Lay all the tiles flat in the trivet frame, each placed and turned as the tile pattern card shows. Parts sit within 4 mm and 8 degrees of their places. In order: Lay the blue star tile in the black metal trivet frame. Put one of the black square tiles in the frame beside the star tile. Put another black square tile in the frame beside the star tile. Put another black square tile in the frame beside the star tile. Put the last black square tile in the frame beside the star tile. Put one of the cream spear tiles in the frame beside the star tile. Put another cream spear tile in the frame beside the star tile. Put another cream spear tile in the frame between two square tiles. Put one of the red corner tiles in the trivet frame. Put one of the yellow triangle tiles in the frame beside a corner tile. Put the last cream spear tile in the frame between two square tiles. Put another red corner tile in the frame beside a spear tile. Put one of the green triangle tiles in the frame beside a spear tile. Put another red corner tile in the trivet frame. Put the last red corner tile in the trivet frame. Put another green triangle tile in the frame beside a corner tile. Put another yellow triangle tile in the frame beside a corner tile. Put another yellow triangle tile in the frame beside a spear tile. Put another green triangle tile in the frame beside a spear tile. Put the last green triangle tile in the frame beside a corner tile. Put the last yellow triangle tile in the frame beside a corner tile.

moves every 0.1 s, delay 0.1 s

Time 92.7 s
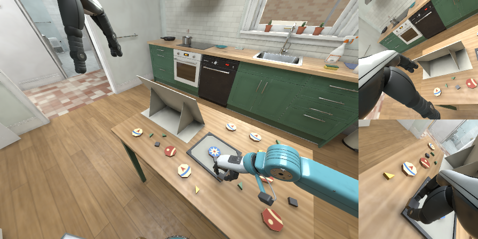C542 R544620305500600499433501574010t515530624i515563625m507545563e618576244 L458519321500600500479500402096t515512623i521394624m504394625e396517297

R520501552501539500500
R519505549500538500500
R517507545501536499500
R514509536501529499500
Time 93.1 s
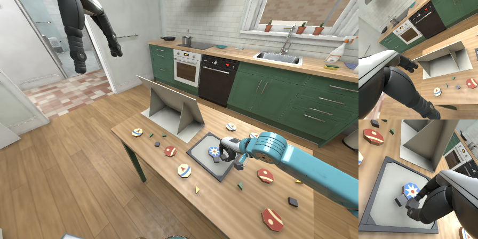C542 R552622326499600499482501598010t515530624i515563625m507545563e610581252 L458519321500600500479500402096t515512623i521394624m504394625e396517296

R510509526501521499500
R506509516500513499500
R503508508500507500500
R501505503
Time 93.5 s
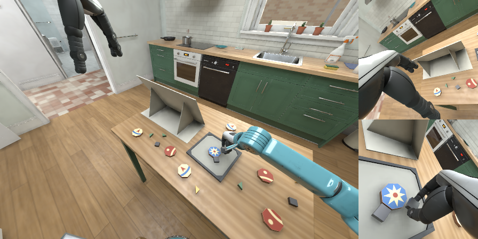C542 R556625334500600499504501600010t515530624i515563625m507545563e605584256 L458519321500600500479500402096t515512623i521394624m504394625e396517296

hold
R500501500501500499500
hold
hold
